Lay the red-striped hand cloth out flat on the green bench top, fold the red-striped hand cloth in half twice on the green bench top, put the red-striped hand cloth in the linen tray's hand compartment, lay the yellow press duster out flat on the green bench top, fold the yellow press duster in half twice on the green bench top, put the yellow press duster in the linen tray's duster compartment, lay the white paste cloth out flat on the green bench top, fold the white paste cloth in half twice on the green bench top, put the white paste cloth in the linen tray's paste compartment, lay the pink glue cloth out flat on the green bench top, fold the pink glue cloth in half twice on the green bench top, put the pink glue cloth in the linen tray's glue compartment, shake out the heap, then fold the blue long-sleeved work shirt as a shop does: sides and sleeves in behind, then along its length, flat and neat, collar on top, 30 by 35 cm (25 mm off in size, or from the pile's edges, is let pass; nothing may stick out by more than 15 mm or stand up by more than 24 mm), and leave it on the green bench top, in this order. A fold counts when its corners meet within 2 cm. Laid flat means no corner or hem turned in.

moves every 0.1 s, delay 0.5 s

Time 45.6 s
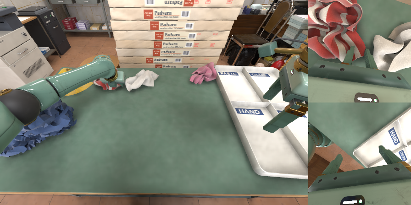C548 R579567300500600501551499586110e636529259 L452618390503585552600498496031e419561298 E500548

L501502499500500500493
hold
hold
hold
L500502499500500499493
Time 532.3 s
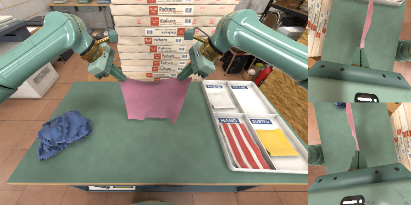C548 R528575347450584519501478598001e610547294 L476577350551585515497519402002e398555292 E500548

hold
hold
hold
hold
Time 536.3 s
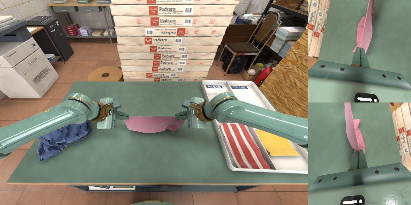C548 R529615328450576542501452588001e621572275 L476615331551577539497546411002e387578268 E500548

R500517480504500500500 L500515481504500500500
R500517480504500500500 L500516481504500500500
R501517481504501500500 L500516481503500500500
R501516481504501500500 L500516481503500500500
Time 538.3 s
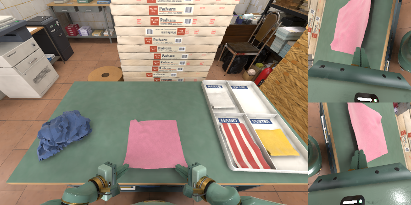C548 R529650287449560561501429571001e623592236 L476650290551563558497569428002e387593225 E500548

hold
L500500500
hold
R500500499500500499514 L500500499500500500514
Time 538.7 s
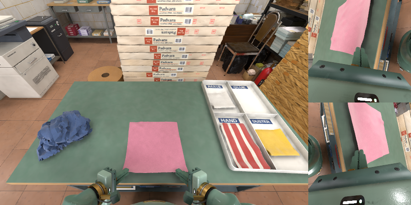C548 R529653284449560562501429570001e622593233 L476653287551562559498570429002e388594220 E500548

R500501498500500500509 L499499497500500500509
R500501497500500500512 L499499495500500500506
R500502496 L500500494
R500502495500500500513 L501499493500500500513
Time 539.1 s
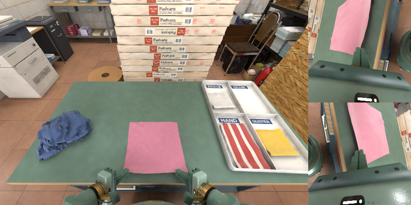C548 R529653284449560562501429570001e622593233 L476653287551562559498570428002e388594220 E500548

R500499492 L500498491
R500496490500501500507 L499497489500500500520
R500495488 L500497488
R501497489500500500515 L501497489500500500515
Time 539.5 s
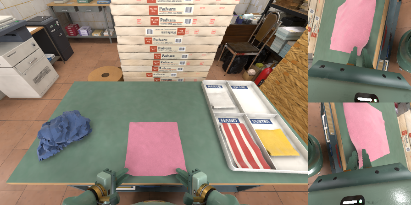C548 R529653283450560562501429570015e622593232 L476653285551563559498570428016e388593219 E500548

R504499491 L501499492
R507502494500500500514 L500502494500500500515
R507503495 L500503495
R507503495500500500515 L500502496500500500514
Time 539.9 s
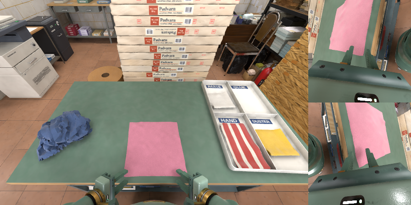C548 R529653280450560562502429570036e622593230 L475652282551563559497570428036e388593216 E500548

R507502496 L500502496
R506502496 L500502496
hold
R501500499
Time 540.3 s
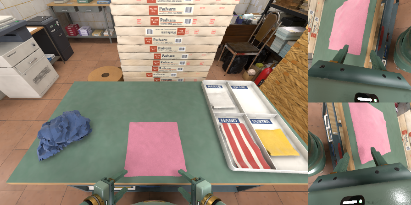C548 R531653276450560562502429570065e624592228 L476652278551563559498570428066e388592214 E500548

hold
hold
hold
hold
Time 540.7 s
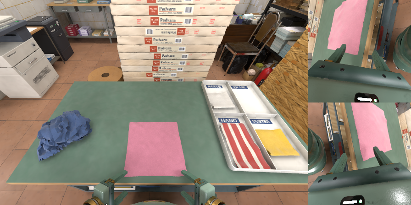C548 R534654274450560562501429570080e625590226 L476653277551563559498570428080e388592212 E500548

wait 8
R502509503500500500508 L501508502500500500506
R504518506500500500516 L502517505500500500511
R505522508 L503521507
R504521507e495506505 L502520506
R502517505 L501516504
R501513503 L500512503
R501512501 L500511502
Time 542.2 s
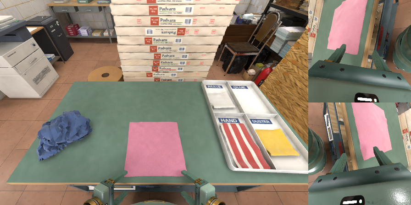C548 R534655275450560562502429570082e625590226 L476654277551563559498570428084e389592212 E500548

R501510500500500500491 L500510501500500500492
R501504497 L500504497
R501500493499500500486 L500502491499500500491
R500500490 L499501490
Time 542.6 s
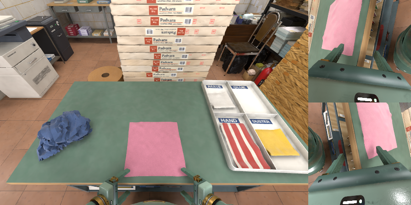C548 R536664278450560562502429570096e622593228 L477663280551562559498570428091e394597213 E500548

R500502489498500499490 L499502489498500501491
R500500490 L499501490e495496501
R500501489497500499489 L499502489497500501491
R500500489 L499501490
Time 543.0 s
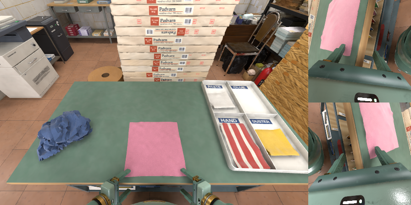C548 R536666279449559563502427569080e622594226 L477664280551561561498571430076e395598211 E500548

R500502488497500500490 L499501489497500500491
R500500489 L499501490
R501501489 L499501490
R501496493 L499496493
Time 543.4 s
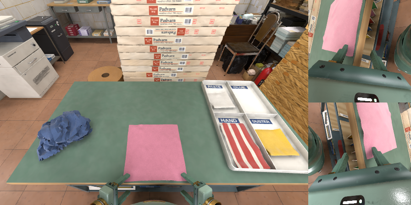C548 R536665275450559564502427569071e622593225 L477664277551561561498571430068e395597209 E500548

R500491497 L499492496
R500492505 L500492505
R500496512499500500505 L501496512500500500505
R500499516 L500499515
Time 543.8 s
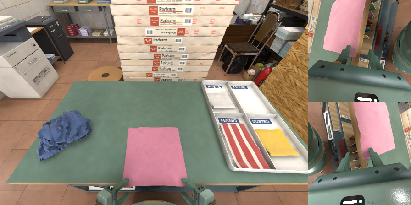C548 R535664272450559563502427569053e623593223 L477662274551561560498571430054e394595207 E500548

R500499514 L500499514
R500500508500500500497 L499499508500500500497
L500499503
hold
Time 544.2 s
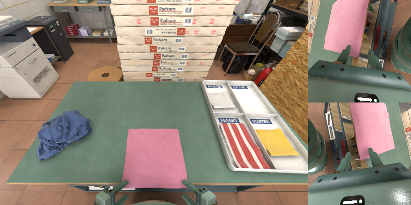C548 R536661271450560562502429570052e624591223 L476660273551562559498570429052e392594208 E500548

hold
hold
hold
R500497498500500500493 L500497497500500500493
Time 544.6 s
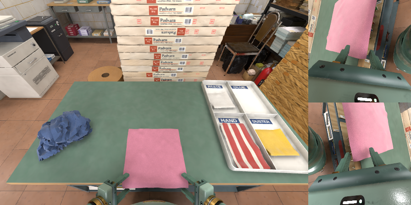C548 R536661276450560562502429571054e624591226 L476660278551562560498570429056e392595212 E500548

R500494495500500500486 L499495495500500500486
R500493494 L499494495
R500494495500499500491 L500494496500500500491
R500496497 L501495497
R500497499500500500492 L501497498500500500492
R499497499 L500497500
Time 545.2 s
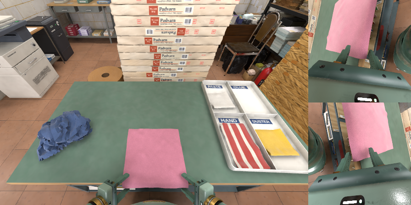C548 R536660276450560562502429570040e624591226 L476659277551562560498570429040e391594211 E500548

R500497500 L499497500
R500498500
hold
hold
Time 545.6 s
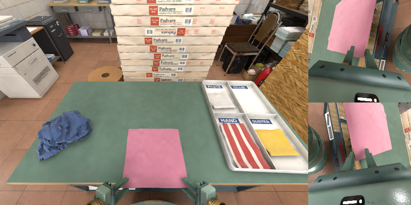C548 R536658274449560562501429571023e625590225 L476657276551562560498570429023e390593211 E500548

R500500500500500500492 L500500500500500500492
hold
R500500499
hold
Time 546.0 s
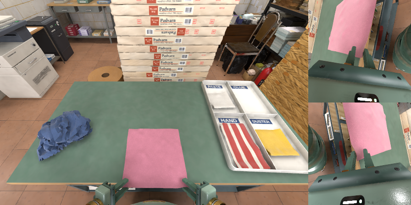C548 R536657274450560562501429571023e625590225 L476656276551562560498570429023e390593211 E500548

hold
R500500500500500500494 L500499500500500500493
hold
R500499500500500500497
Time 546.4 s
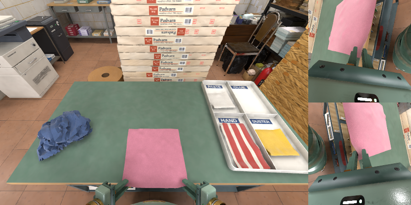C548 R536657274450560562501429571015e625590225 L476656276551562560498570429015e390593211 E500548

R500499499 L500500499500500500493
hold
hold
R500499500 L500499500
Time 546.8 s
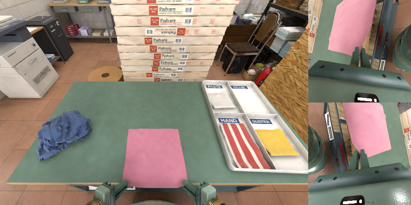C548 R536657274450560562501429571008e625590225 L476656276551562560498570429007e390593211 E500548

hold
hold
hold
hold
hold
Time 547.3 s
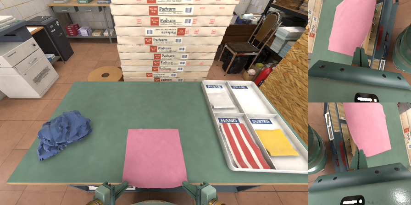C548 R536657274450560562501429571002e626589225 L476656276551562560498570429002e390593211 E500548

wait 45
R499492504497500500500 L500492503496500500500
R499485508493500500500 L500485506492500500500
R499482509491500500500 L500482508490501500500
R499482509490500500500 L499481508490501500500
R499481508490500500500 L499480508491500500500
R500481508490500500500 L500481509491500500500
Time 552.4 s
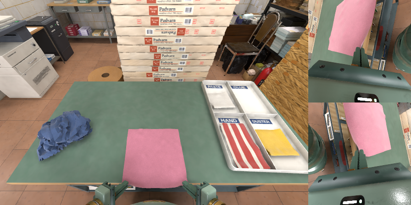C548 R536656274450561561501430571002e626589225 L476655276551563559498570428002e390593211 E500548

R500483510490500500500 L500483512490500500500
R500486514490500500500 L500485514489500500500
R500486516490500500500 L500486515489500500500
R500486516490500500500 L499487515490500500500
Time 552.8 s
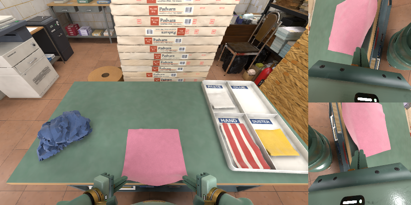C548 R535649277450568553502440580002e628586232 L476648279551570550497559419002e385590221 E500548

R499485515490500500500 L500487515490500500500
R499486514489500500500 L500487515489501500500
R500489517488500500500 L500489518488501500500
R500492521487500500500e496489529 L500492522487500500500
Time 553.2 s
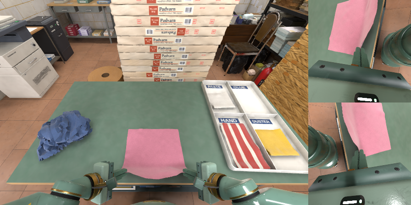C548 R535641283450576541502453588002e630582243 L476640286551577538498545411002e382588234 E500548

R499494523487500500500 L500493524486500500500
R499495524487500500500 L499493524486500500500
R499494523486500500500 L499493523487500500500
R499494523486500500500 L500493523487500500500
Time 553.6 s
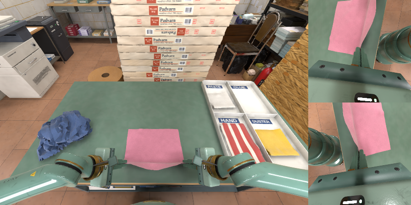C548 R535636289450581530502466594002e630579250 L476636292551582527497533406002e382587242 E500548

R498497523486500501500 L499498523486500500500
R498502522486500501500 L499504522486500500500
R499505522486500500500 L499507521486500500500
R499505522486500500500 L499507522486500500500
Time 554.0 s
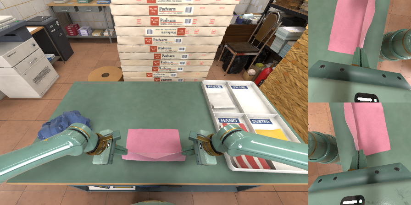C548 R535633301450586512502487599002e627575264 L475633303551586508497511401002e386584258 E500548

R499505522486500500500 L500506522486499500500
R499505522486500500500 L500506521486499500500
R499508519488500500500 L500508519487500500500
R499510515489500500500 L499510516489500500500
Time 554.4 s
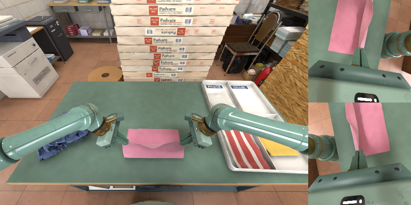C548 R534633309450586496502505600002e622574272 L475634311551586493497493400002e390584266 E500548

R499512514489500500500 L499511515490500501500
R499512515490500499500 L499512515490500501500
R500512515490500499500 L499512515489500500500
R500512514490500500500 L499511514490500500500
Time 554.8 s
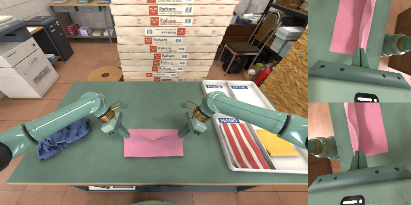C548 R534635319449584478501526597002e613575281 L475637321551582475497472404002e398584276 E500548

R500511512492501500500 L499511513492500501500
R500512510493501499500 L499512512494500501500
R500513510494500499500 L500512510494499501500
R499512509495500500500 L500511509495499501500
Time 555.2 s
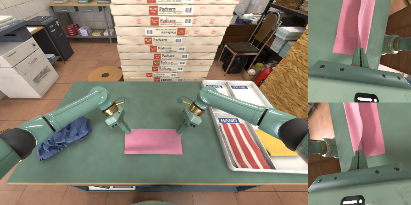C548 R533640326450579465501541591002e603577288 L475642327551577462497457410002e408584284 E500548

R499507505 L499507505497500500500
hold
hold
L500500499
